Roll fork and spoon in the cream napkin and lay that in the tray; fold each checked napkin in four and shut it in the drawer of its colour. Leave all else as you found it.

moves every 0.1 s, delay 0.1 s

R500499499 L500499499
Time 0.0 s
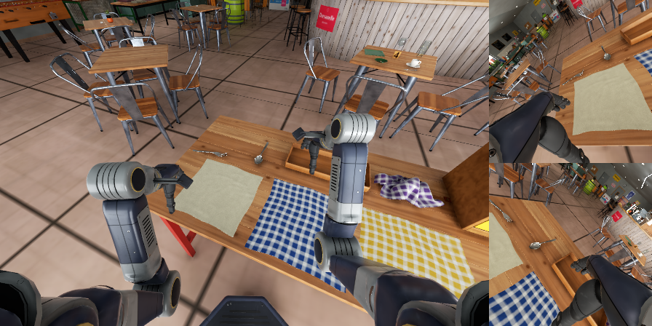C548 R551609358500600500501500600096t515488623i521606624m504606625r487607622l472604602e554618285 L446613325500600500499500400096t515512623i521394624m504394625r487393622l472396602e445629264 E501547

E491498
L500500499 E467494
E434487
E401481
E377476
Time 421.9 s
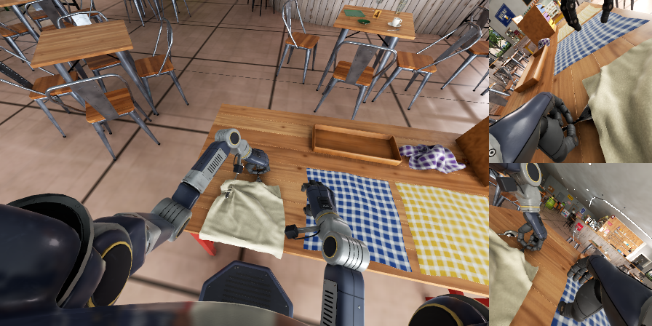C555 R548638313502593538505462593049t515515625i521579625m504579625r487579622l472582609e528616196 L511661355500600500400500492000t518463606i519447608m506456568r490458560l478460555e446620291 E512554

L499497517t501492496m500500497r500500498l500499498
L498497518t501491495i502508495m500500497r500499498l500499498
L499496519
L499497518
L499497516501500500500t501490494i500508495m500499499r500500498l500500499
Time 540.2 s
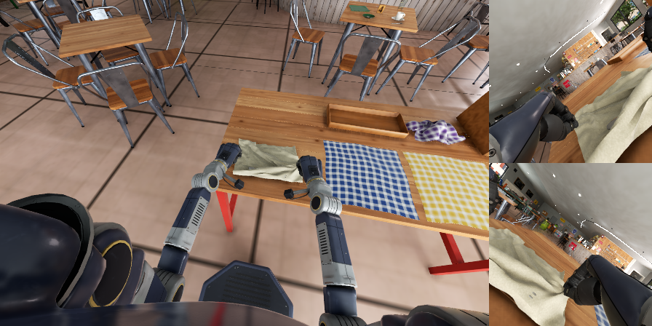C555 R553651356499581559499441581000t514542625i519551626m504550626r488545620l472549609e551630228 L490651369524581554468559426000t513450622i521453625m503450625r487449622l472448610e447630248 E512554

Lt503501500i500500499m501501499
Lt503503501i500498500m501500500
Lt503501500i500499500m500501499
Lt503496499i500500499m500502499
hold
Lt503495498i499501499
Lt503497500i500499500m500501500
Lt503498500
Li500499500
Lt503503501i500497501m500499500
Lt503504501i500496501
Lt503503501i500497501m501500500
Lt503499500i500499500m500501499
Lt503497499i500500499m500502499
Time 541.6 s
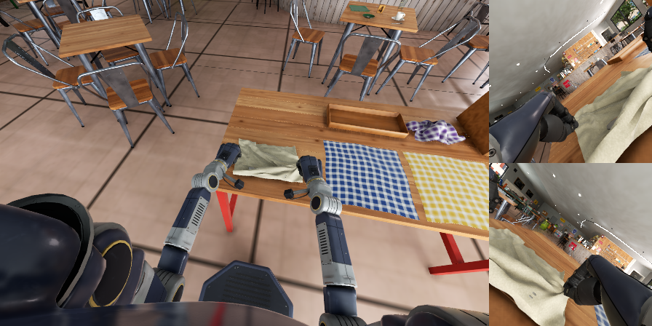C555 R553651356499581559499441581000t514542625i519551626m504550626r488545620l472549609e551630228 L490651369524581554468559426000t512452623i521454624m504450625r487449622l472448610e447630248 E512554

Lt503498500i500499500
Lm500501500
Lt503499500
Lt503502501i500497501m501500500
Lt503504501i500496501
Lt503503501i500497501
Lt503500500i500498500m500501499
Lt503497499i500499500
hold
Li500499500m500502499
Lt503497499i500499500
Li500499500
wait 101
Li500500499
hold
Li500499500
L501498497498500501500t503499500i500496502m500500499r500499500l500499500
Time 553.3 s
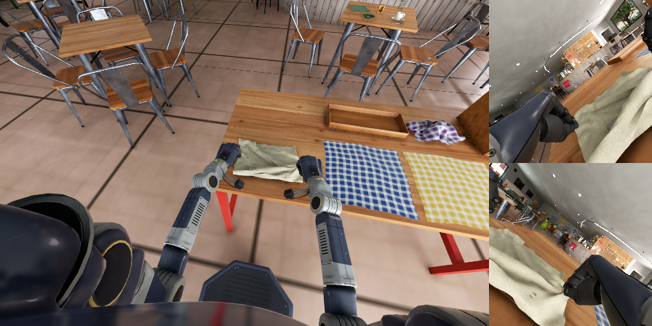C555 R553651356499581559499441581000t514542625i519551626m504550626r488545620l472549609e551630228 L490651369524581554468559426000t512452623i521454624m504450625r487449622l472448610e447630248 E512554

L501497494496498502500t503502501m500499500l500498500
L500495491494497503500t503512502i500489501m500492500r500492500l500495500
L500494488492497503500t503515502i501488501m500491501r500495500l500491500
L500493487491496503500i500488501m500492500r500492500l500495499
L499494487490496504500t502511501i500490501m500493500r500494500l499492500
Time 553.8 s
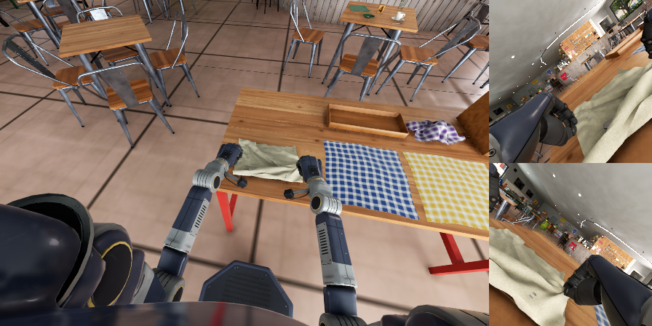C555 R553651357499581559499441581000t514542625i519551626m504550626r488545620l472549609e551630228 L490649364517588545469548418007t515464624i521442625m504441625r487443622l472440609e447630248 E512554

L499495488490496504500t500507500i500493500m500494500r500492500l500493500
L500496489490496503500t500507500i500493500m500494500r500494500
L500497490491496503500t500507500i500494500m500494500r500493500l501493500
L499499491491496503500t500504500l500496500
L500500492491496503500t500507500i500494500m500493500r500492500l500492500
